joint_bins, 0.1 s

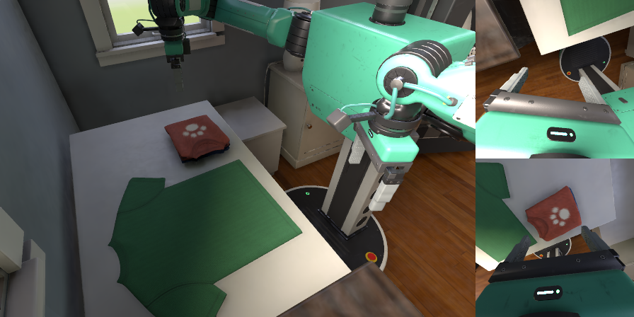R joints 103 67 -85 118 102 -102 71, 476 -338 249, 0 0 -100, -33 -94 0, 107. L joints 122 65 -96 141 117 -94 47, 331 248 259, -1 0 -100, -50 -86 0, 107. Torso joints 535. Base. Camera 711 434 628, -37 -64 -67, -87 50 0

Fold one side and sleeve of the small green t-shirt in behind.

126 124 128 124 126 130 125 241 125 117 128 127 126 134 137 241 128 128 128 128
